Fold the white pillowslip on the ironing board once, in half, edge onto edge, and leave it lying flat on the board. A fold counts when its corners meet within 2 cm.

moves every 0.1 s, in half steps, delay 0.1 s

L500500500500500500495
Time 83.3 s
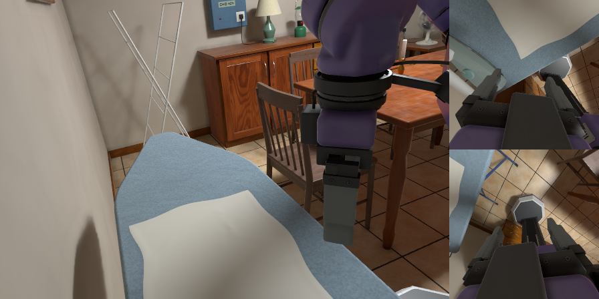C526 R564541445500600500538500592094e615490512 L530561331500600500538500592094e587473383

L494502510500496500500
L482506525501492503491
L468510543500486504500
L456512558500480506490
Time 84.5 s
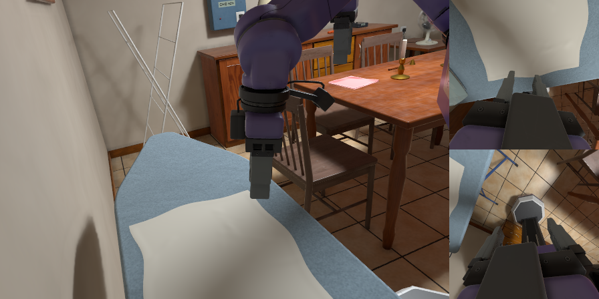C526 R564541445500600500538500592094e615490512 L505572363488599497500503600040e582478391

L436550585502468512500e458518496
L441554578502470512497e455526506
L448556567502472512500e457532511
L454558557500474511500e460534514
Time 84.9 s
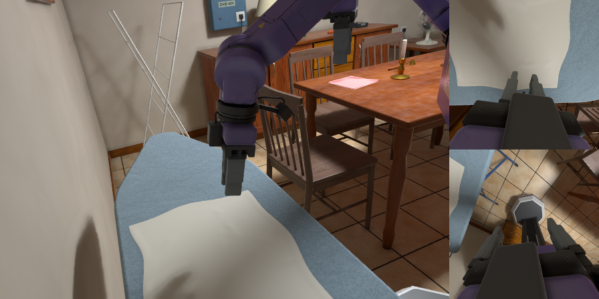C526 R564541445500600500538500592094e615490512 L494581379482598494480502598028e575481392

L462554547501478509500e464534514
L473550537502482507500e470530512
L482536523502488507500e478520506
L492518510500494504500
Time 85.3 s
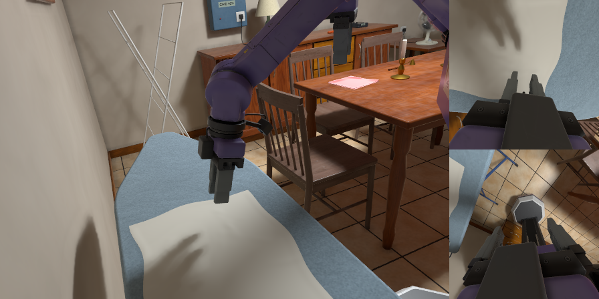C526 R564541445500600500538500592094e615490512 L487591387479597492466501594028e568488394

hold
hold
L500500500500500500500
hold
hold
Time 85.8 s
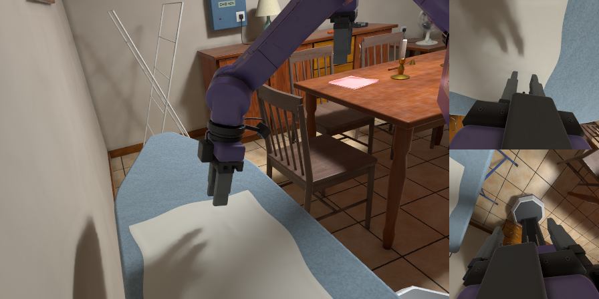C526 R564541445500600500538500592094e615490512 L487593388477597491465500594028e566489395

L501506509
L503518525
L505530536e491514507
L504534540e489516506
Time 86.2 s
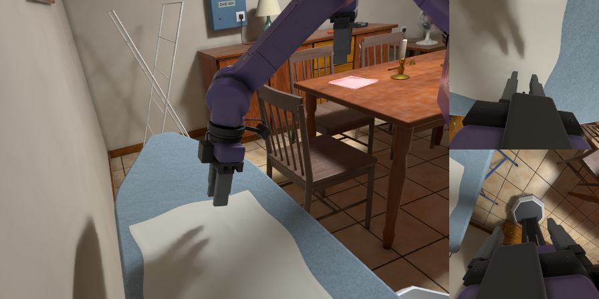C526 R564541445500600500538500592094e615490512 L487594389477597491465500594028e566490396

L503528531
L502514518
hold
hold
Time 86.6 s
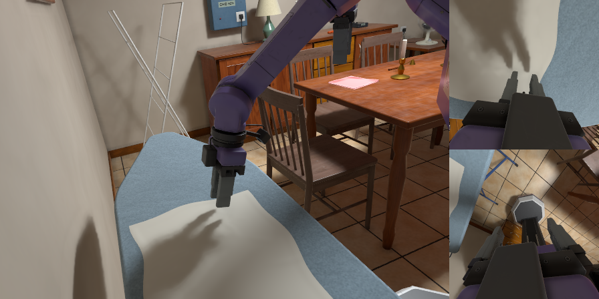C526 R564541445500600500538500592094e615490512 L487599395477597491465500594028e565493397

hold
hold
L500502500
L500506500500502500500
L500510500
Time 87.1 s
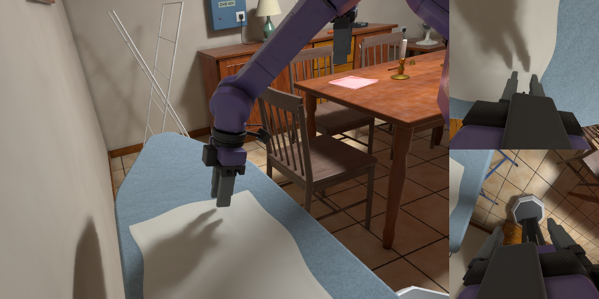C526 R564541445500600500538500592094e615490512 L487599396477597491465500594028e565493397

L500512500
L500512500
L500512500
L501512498
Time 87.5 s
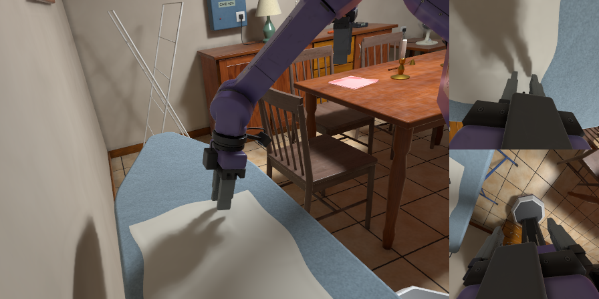C526 R564541445500600500538500592094e615490512 L487601396477597492465500594028e564494397

L501512498
L501512498
L500510500
L500510500
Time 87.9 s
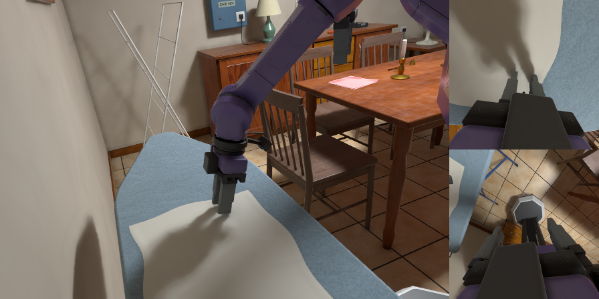C526 R564541445500600500538500592094e615490512 L487603395477597492466500594028e563495397

L500500500
hold
hold
hold
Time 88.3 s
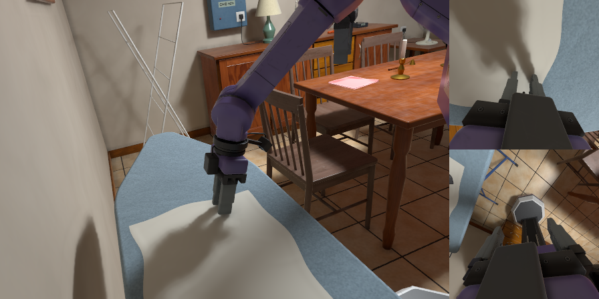C526 R564541445500600500538500592094e615490512 L487604395477597492466500594028e562495397

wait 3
L499504502
L498506510
L501506530
L501508556
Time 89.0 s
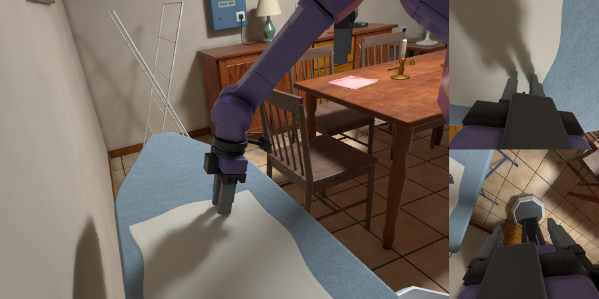C526 R564541445500600500538500592094e615490512 L487604396477597491465500594028e562495398

L504510581
L507512597
L508514606e506526533
L506516604e498524521
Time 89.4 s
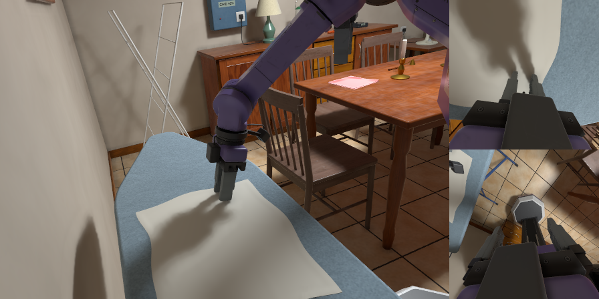C526 R564541445500600500538500592094e615490512 L488604410477597491465500594028e565498404

L497502501500500500500e500500500
hold
hold
hold
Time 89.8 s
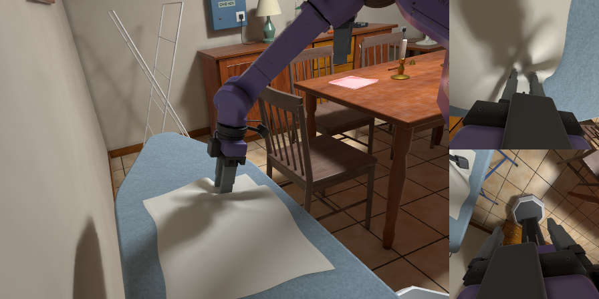C526 R564541446500600500538500592094e615490512 L488604413477597491465500594028e566499406

hold
R500500500 L501502498
L500502500
hold
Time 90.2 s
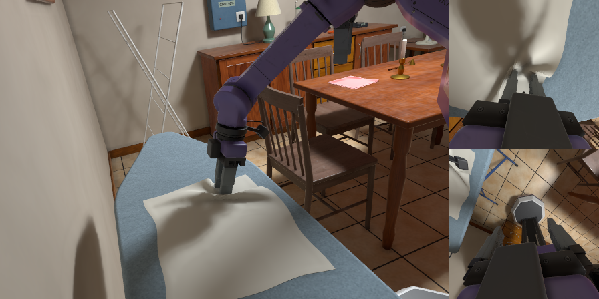C526 R564541446500600500538500592094e615490512 L488604413477597491465500594028e565499405

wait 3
L500506500
L501508503e493502495
L503508514501500498500e491502494
L505508530e493504497
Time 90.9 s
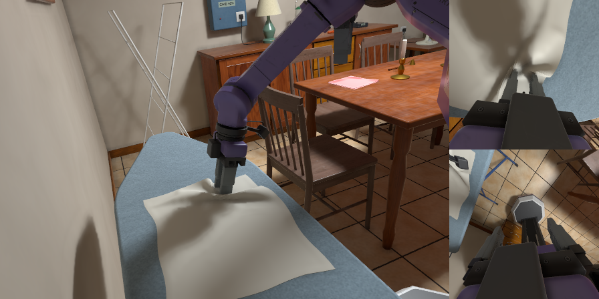C526 R564541445500600500538500592094e615490512 L488604413477597491465500594028e565499405

L508508546e495508502
L508508557e495512507
L508508557e494512504
L506508550e492510503
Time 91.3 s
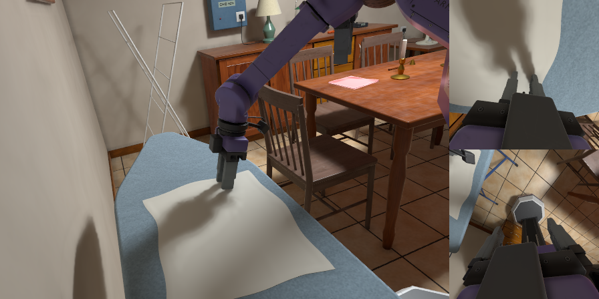C526 R564541445500600500538500592094e615490512 L489604421477597491465500594028e565499405

L505508532e493508502
L502508516e496506500
Le497504501
hold
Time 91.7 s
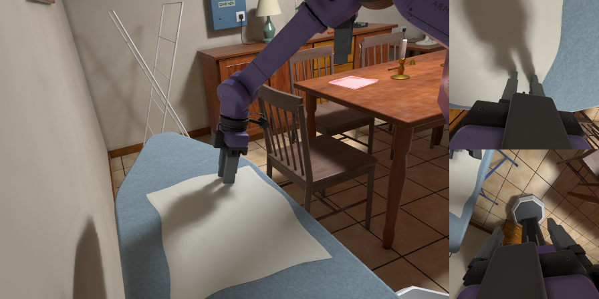C526 R564541445500600500538500592094e615490512 L489604425477597491465500594028e564500405

hold
R484508487500494504495 L500492504e497494490
R467514470501488509487 L498476499e495484479
R449522454500484515500 L492456488e494472465
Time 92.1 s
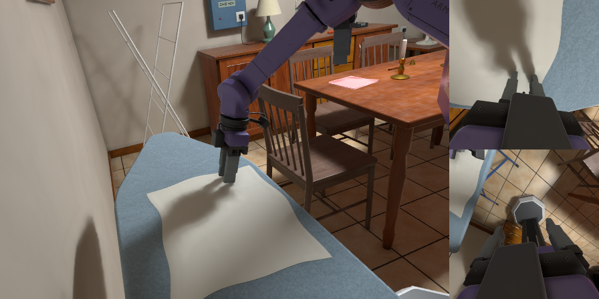C526 R563542444499600500536500593080e615490511 L490603426478597491465500594028e564500405

R441526442499480519491 L488446476e493468458
R434534433500476522500 L479444461e492470456
R427540428499472523489 L473452448e492476456
R421548423500470526500 L464464434e485482455
